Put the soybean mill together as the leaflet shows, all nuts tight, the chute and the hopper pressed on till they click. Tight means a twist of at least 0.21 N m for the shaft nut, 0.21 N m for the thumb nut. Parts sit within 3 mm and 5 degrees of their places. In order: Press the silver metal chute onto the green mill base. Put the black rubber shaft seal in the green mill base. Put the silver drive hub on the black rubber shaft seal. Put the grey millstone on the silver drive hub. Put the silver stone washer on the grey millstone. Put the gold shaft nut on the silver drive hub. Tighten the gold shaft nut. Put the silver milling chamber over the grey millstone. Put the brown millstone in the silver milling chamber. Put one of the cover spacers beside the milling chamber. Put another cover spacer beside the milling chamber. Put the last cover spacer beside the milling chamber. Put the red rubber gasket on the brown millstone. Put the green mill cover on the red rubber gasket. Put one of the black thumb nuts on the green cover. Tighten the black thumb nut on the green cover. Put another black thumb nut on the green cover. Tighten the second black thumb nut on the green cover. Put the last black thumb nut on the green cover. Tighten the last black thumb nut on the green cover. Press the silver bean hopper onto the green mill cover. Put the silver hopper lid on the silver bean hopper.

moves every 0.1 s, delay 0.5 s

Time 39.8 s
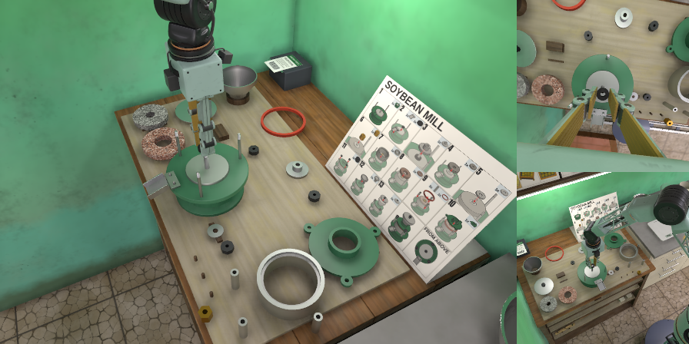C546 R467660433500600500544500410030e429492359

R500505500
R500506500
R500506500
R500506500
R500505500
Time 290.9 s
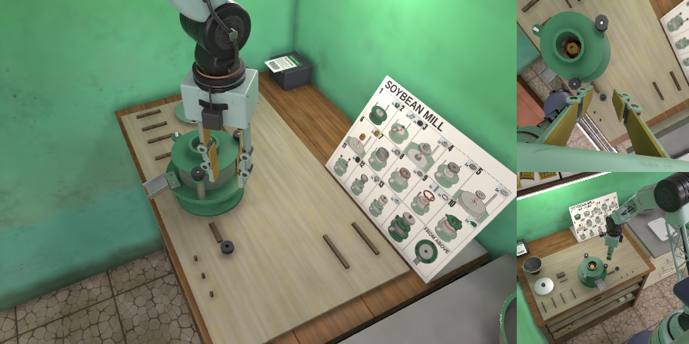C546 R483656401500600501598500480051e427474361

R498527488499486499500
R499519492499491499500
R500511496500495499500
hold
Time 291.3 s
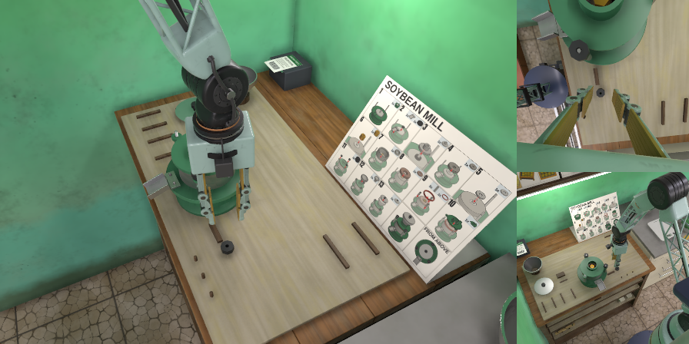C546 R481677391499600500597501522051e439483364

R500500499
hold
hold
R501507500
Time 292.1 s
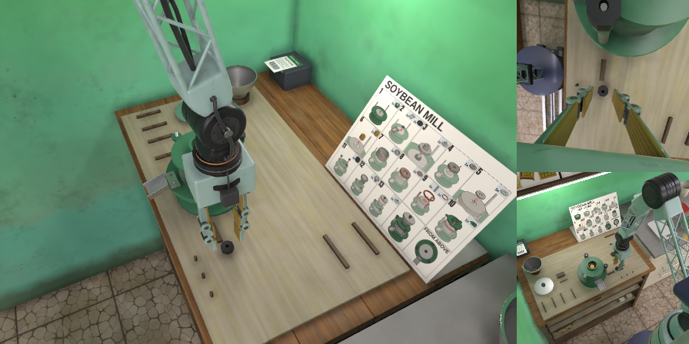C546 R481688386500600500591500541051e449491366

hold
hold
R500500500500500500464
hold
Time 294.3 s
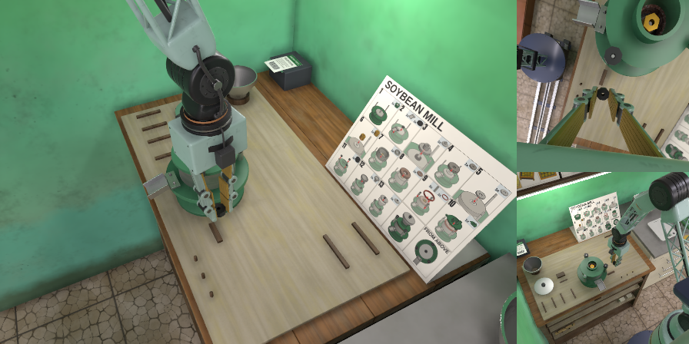C546 R477668394502600500577499563028e435480364

R479499543501465501500
R479501544501465502500
R477502544501465501500
R477502544502465501500
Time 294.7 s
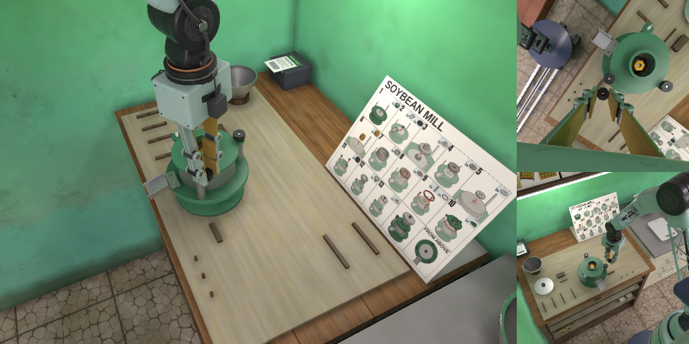C546 R471651405501600499551500586028e420470362

R476502542502465501500
R478502541502467501500
R481503536501472501500
R486503529501478501500
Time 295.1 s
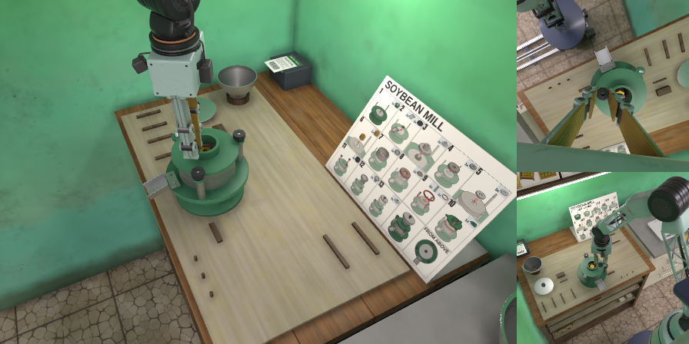C546 R462650423501600498503502600028e413471371

R492505517502486502500
R496507509502492501500
R499505503
hold
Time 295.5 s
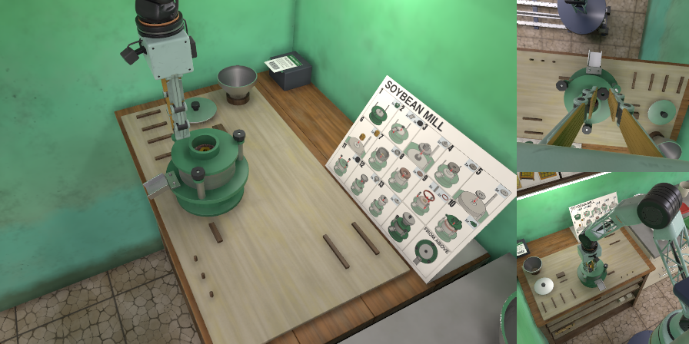C546 R452651440501600499455502589028e408474381

hold
hold
R500501501
R500503501
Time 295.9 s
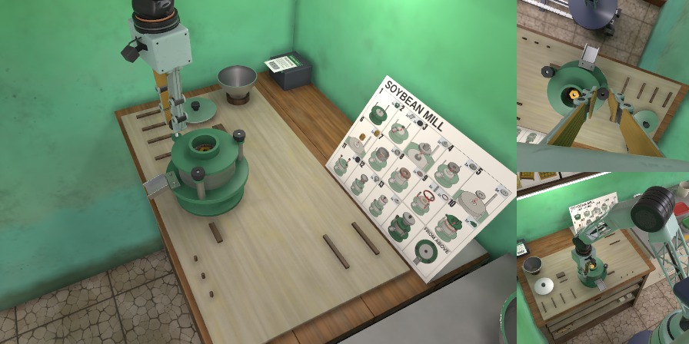C546 R449653446500600499439501580028e406476386

R499505502
R499505502
R499505501
R500506500
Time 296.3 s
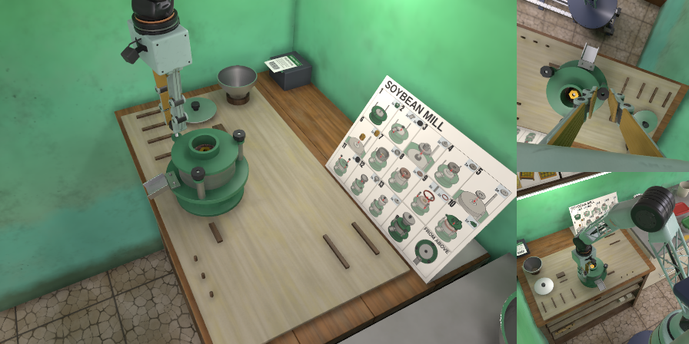C546 R449653446500600500440500580028e406476386

R500507500
R500500500
hold
hold
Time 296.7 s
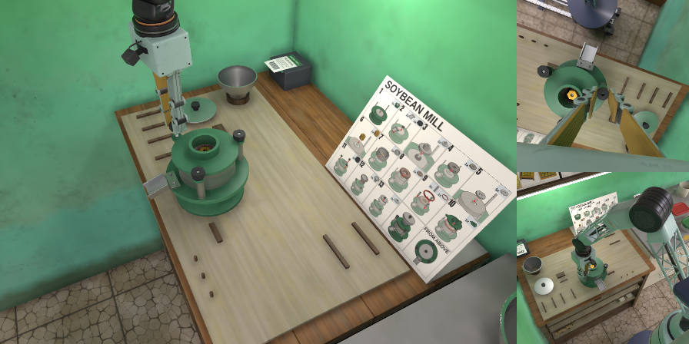C546 R448655447501600500440501580028e407477387

hold
hold
hold
R500500499
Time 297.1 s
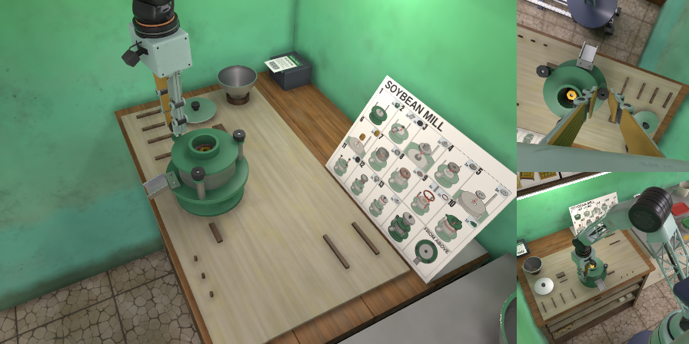C546 R448655447501600500440500580028e407478387

R500501498
R500502498
R500503500
R500503501
R500505501
R500506500
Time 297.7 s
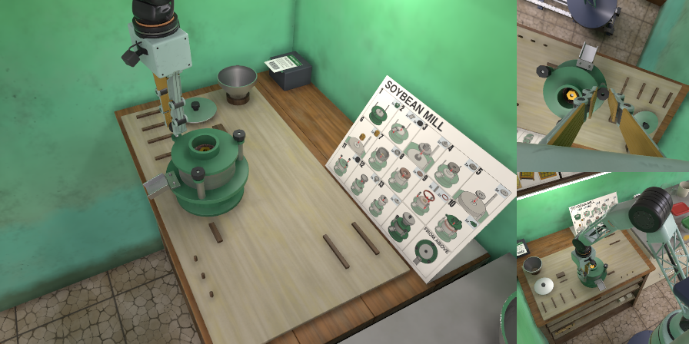C546 R448655447501600500440500580028e407477387

R501506500
R501506500
R500499500
hold
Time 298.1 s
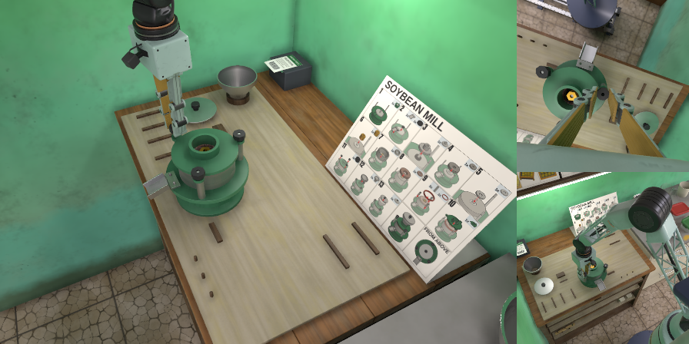C546 R448656447500600500440500580028e407478388

hold
hold
hold
hold
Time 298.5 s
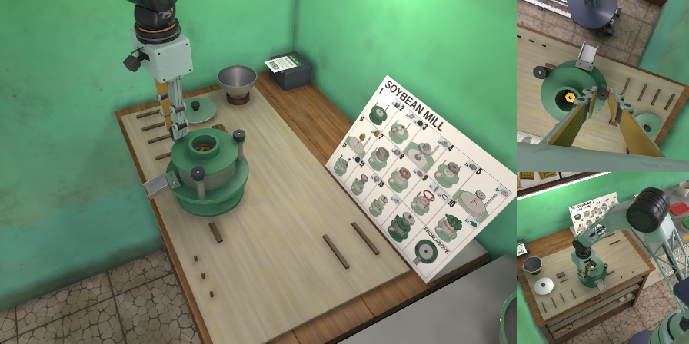C546 R448658447500600499440501580029e408479389

R501499500501517500500
R500499500501534500500
R500500500501541500500
R500500500500541500500
R500500500500541500500
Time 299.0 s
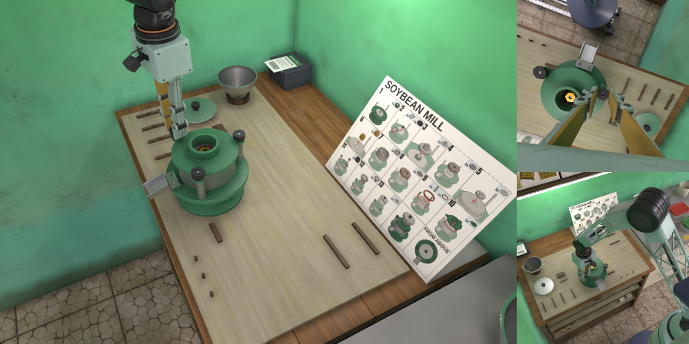C546 R448658447500600500440501580028e408479389

R500500500500541500500
R500500500500541500500
R500500500500541500500
R500500500500541500500
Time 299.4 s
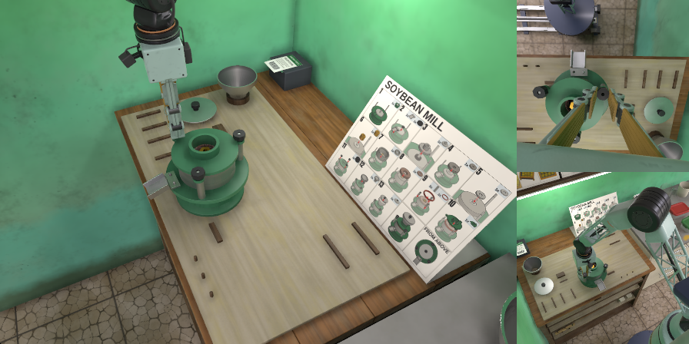C546 R448658447500600501475500597028e408479388

R500500500500541500500
R500501500500541500500
R500501500500541500500
R500500500500541500500
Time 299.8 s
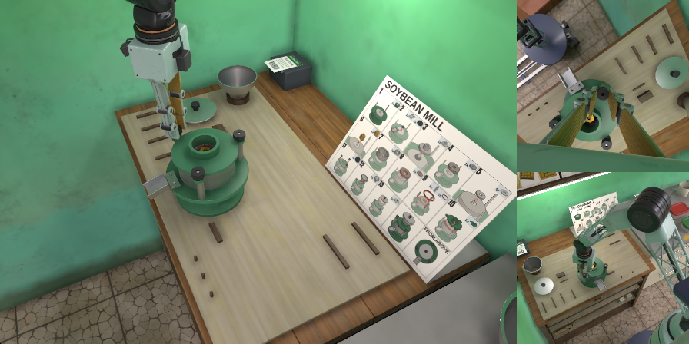C546 R448658446500600500535500594028e408479388

R500500500500541500500
R500500500501541500500
R500499500500541500500
R500500500500541500500
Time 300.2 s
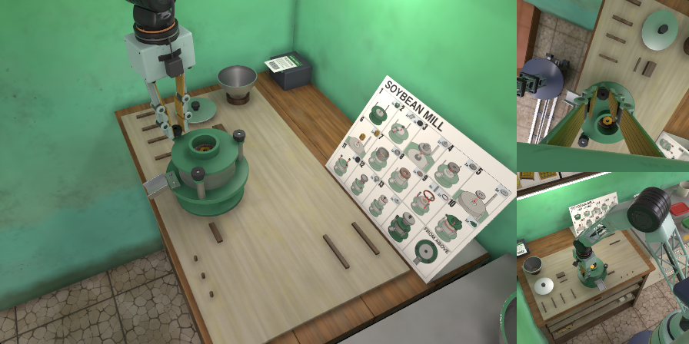C546 R448658446500600500582500557028e408479389

R500500501500541500500
R500500501501542500500
R500500501500542500500
R500500501500541500500
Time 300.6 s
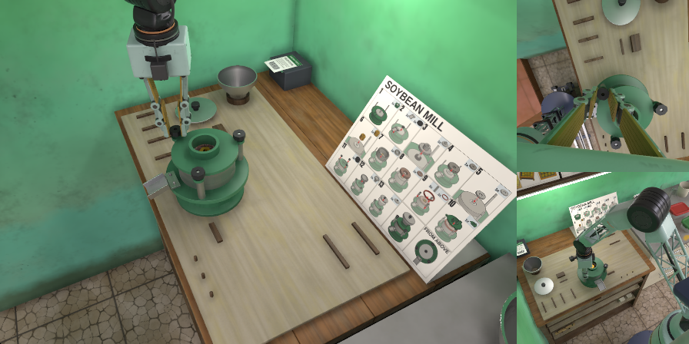C546 R448658446500600500600500500028e408479388

R500500501500541500500
R500500500501541499500
R500500501501541500500
R500500501501541500500
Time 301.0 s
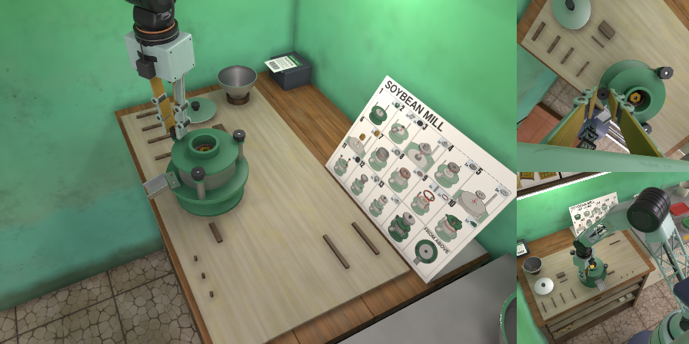C546 R448658446500600500582500442028e408479389

R500500501500541500500
R500500501500541500500
R501500501501541500500
R501500500501541500500
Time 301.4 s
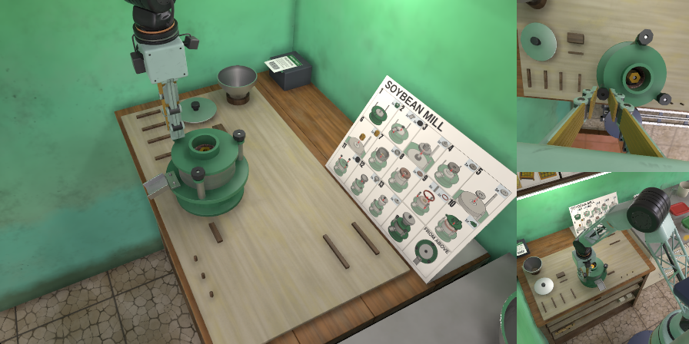C546 R448658446500600500534500406028e408479389

R501500500501541500500
R501500501501541500500
R500500501501542500500
R501500501501542500500
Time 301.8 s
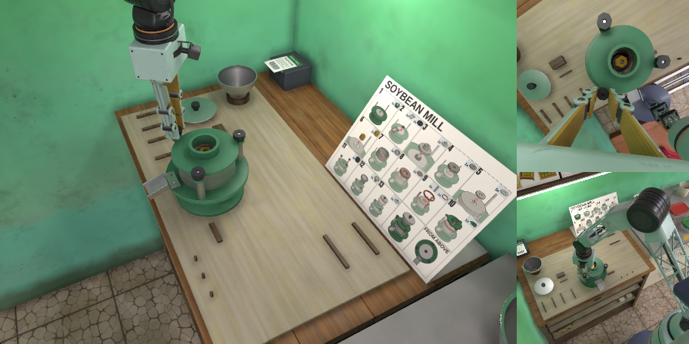C546 R448659447500600500474500403028e408479389

R501500500501541500500
R501500500501541500500
R501500501500541499500
R501500501500541500500
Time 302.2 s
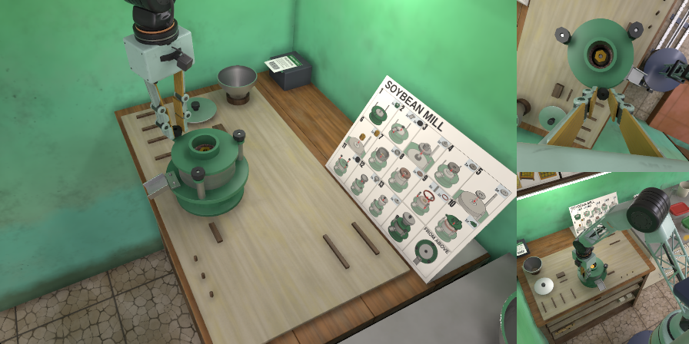C546 R448659447500600500423500436028e408479389

R501500501500536500515
R501500501501522500511
hold
R500500499500501500500
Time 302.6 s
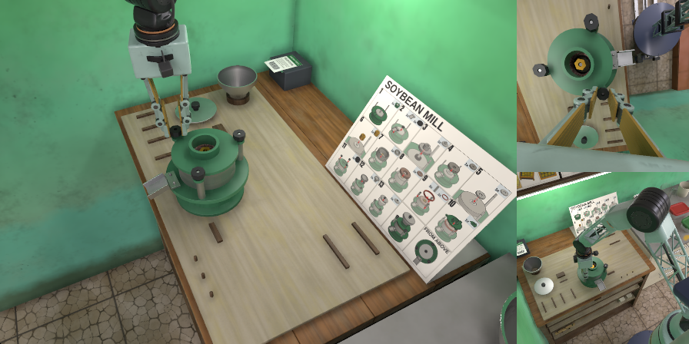C546 R448659447500600500400500492028e408479389

hold
R500500500
hold
hold
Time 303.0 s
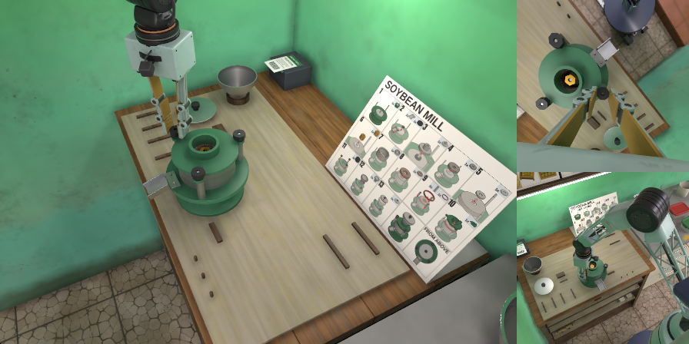C546 R448659447500600500408500540036e408479389

hold
R500500500500483500500
R500500500500467500500
R500500500500460500500
R500500500500459500500
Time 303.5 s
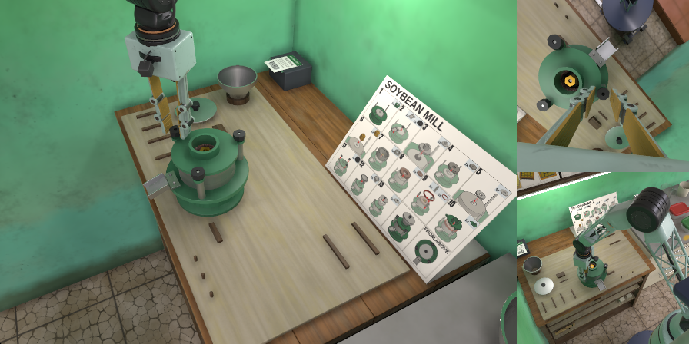C546 R448659447500600500409500541040e408479389

R500500500500459500500
R500500500500459500500
R499500500500458500500
R499500500500458500500
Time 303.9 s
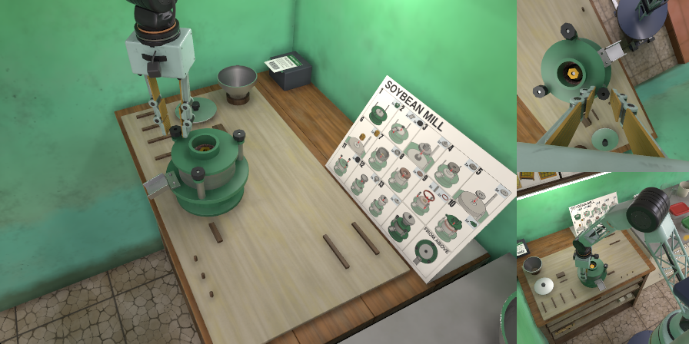C546 R448659447500600500401500511040e408479389

R500500500500458500500
R500500500500458500500
R500500500500458500500
R500500500500459500500
